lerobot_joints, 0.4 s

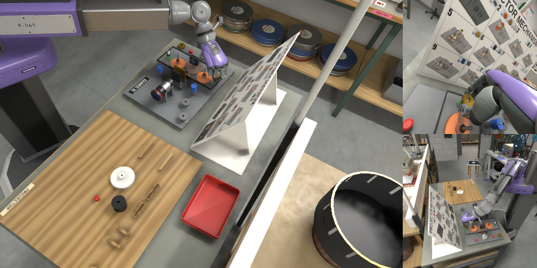R joints -65 87 235 -34 -73 71, 461 664 65, -1 -1 -100, 100 1 -1, 21, tips 17 30 121, 23 65 122, 6 66 122, -8 31 75, -18 32 66. Torso joints 662. Base. Camera 1034 111 842, -42 37 -83, 59 80 6
{"j1.pos": -65.0, "j2.pos": 87.3, "j3.pos": 234.5, "j4.pos": -34.4, "j5.pos": -73.2, "j6.pos": 70.7, "grip.pos": 22, "thumb_x.pos": 16.9, "thumb_y.pos": 29.7, "thumb_z.pos": 121.2, "index_x.pos": 23.3, "index_y.pos": 64.9, "index_z.pos": 122.5, "middle_x.pos": 5.6, "middle_y.pos": 65.8, "middle_z.pos": 122.2, "ring_x.pos": -8.5, "ring_y.pos": 30.5, "ring_z.pos": 74.9, "little_x.pos": -17.5, "little_y.pos": 31.6, "little_z.pos": 66.4, "t1.pos": 661.6, "forward.pos": 0.0, "left.pos": 0.0, "turn_left.pos": 0.0}

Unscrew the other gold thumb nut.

{"j1.pos": -57.3, "j2.pos": 87.1, "j3.pos": 187.3, "j4.pos": -1.7, "j5.pos": -50.3, "j6.pos": 3.2, "grip.pos": 6, "thumb_x.pos": 17.2, "thumb_y.pos": 50.7, "thumb_z.pos": 112.6, "index_x.pos": 22.3, "index_y.pos": 55.8, "index_z.pos": 119.8, "middle_x.pos": 5.3, "middle_y.pos": 55.2, "middle_z.pos": 117.8, "ring_x.pos": -8.3, "ring_y.pos": 28.9, "ring_z.pos": 68.9, "little_x.pos": -16.5, "little_y.pos": 30.6, "little_z.pos": 59.7, "t1.pos": 661.6, "forward.pos": 0.2, "left.pos": 0.0, "turn_left.pos": 0.0}
